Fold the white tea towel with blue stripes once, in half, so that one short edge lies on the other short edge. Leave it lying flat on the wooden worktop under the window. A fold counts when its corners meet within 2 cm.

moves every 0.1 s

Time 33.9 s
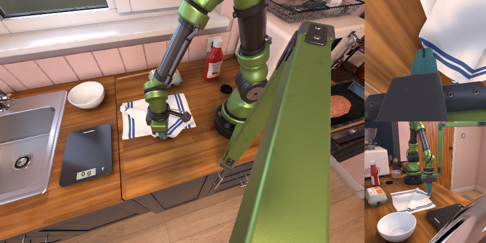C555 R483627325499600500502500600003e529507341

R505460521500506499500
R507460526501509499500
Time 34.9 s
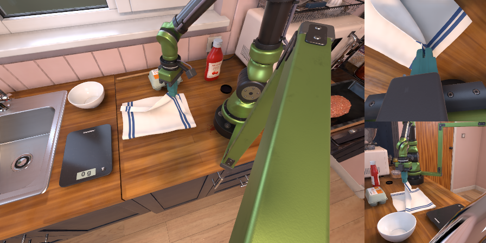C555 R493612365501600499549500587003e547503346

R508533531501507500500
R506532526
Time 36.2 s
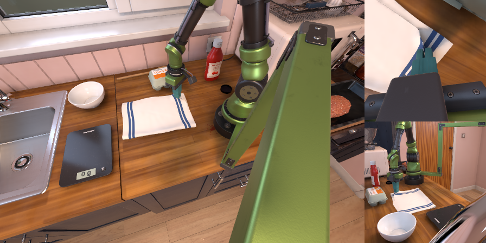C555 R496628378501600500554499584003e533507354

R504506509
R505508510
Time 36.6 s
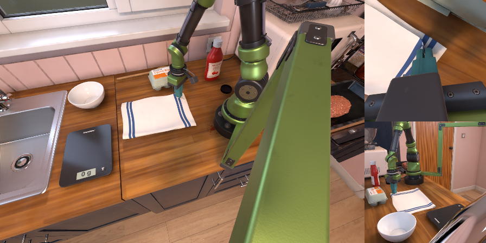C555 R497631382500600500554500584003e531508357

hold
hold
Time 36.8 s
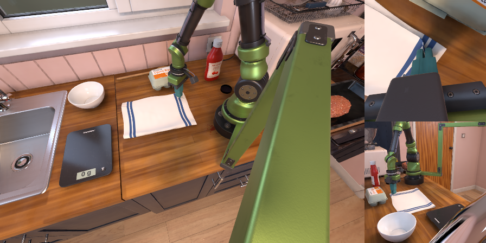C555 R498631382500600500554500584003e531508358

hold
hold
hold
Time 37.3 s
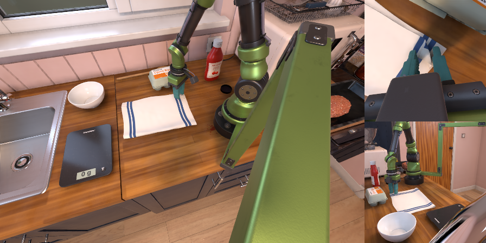C555 R498631382500600500554500584034e531508358

hold
R500499500
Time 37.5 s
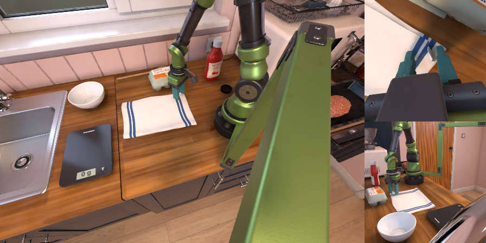C555 R498631382500600500554500584039e531508358

R501497502
R503495505
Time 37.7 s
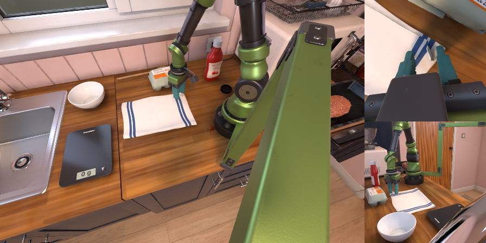C555 R498630383500600500554500584039e532508358

R506497509
R508502512
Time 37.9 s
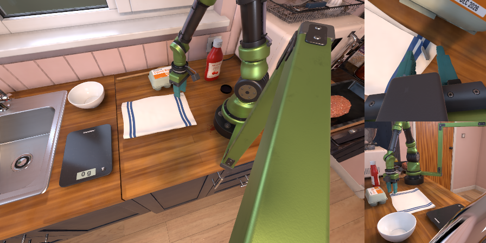C555 R500630385500600500554500584039e533507358

R509504515
R510505515
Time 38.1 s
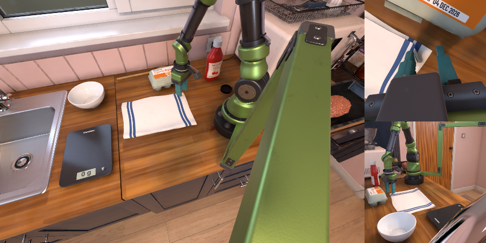C555 R502631389500600500554500584039e532508360

R507506511
R504507506
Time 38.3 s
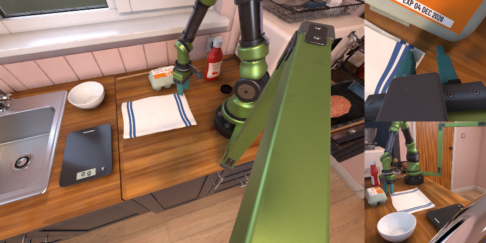C555 R503632391500600500554500584039e532508362

R502505502
R501502500
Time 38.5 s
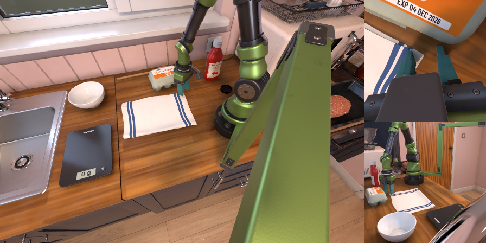C555 R503633391500600500554500584039e531509363

hold
hold
R500490500
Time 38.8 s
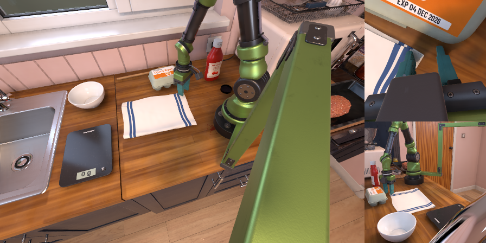C555 R503633391500600500554500584039e531509363

R499478499500500500505
R496467498
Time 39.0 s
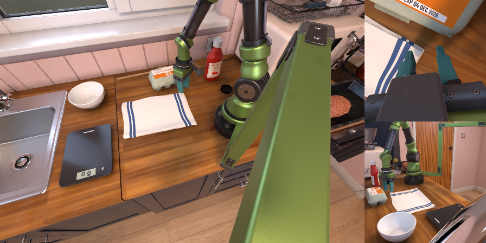C555 R503627391500600500555500584039e535507360

R494460496500500500510
R492457493
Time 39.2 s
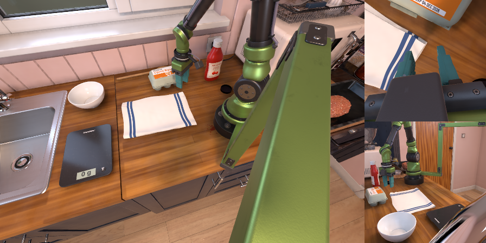C555 R501617390499600500555500584048e541505355

R490457491500500500509
R486457490
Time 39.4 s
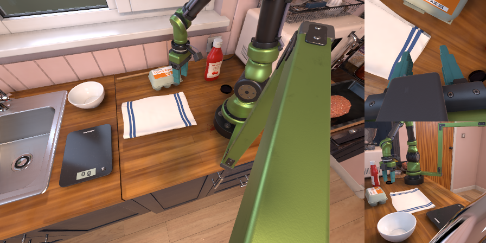C555 R499608388499600500555500584050e547503350

R484458489
R484462488
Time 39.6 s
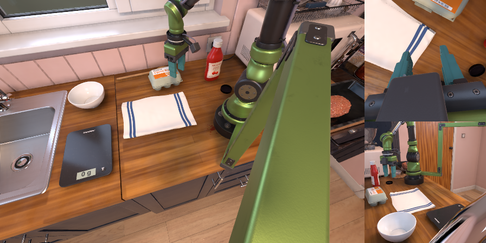C555 R496599385499600500555500584050e551502347

R485467488
R487476490
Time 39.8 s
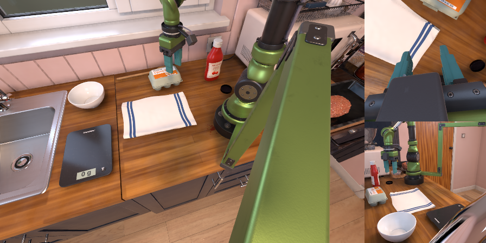C555 R492592383499600500555500584050e553502345

R491484493
R495492496
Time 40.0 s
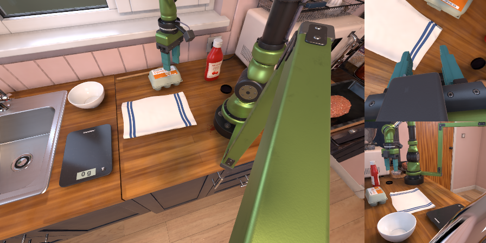C555 R491589381499600500555500584050e553502345

R498497499
hold
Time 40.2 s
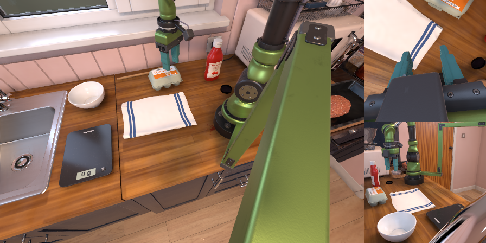C555 R490589381499600500555500584050e553502345

hold
hold
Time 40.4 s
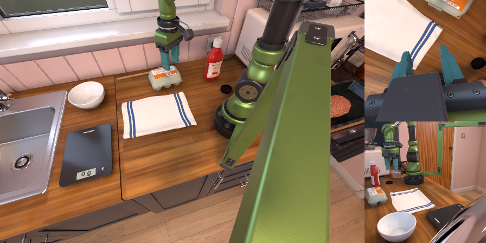C555 R491589381499600500555500584050e553502345

hold
hold
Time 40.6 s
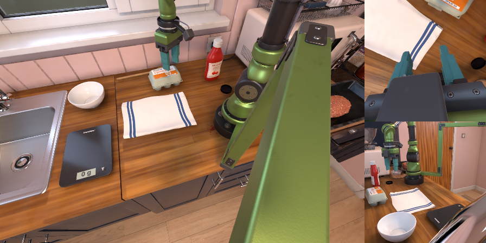C555 R491589381499600500555500584050e553502345

hold
hold
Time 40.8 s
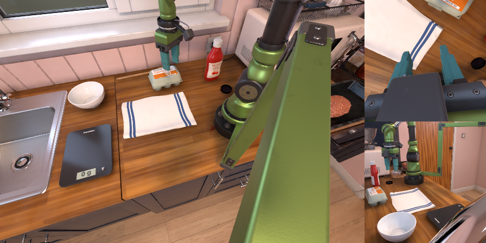C555 R491589381499600500555500584050e553502345

done
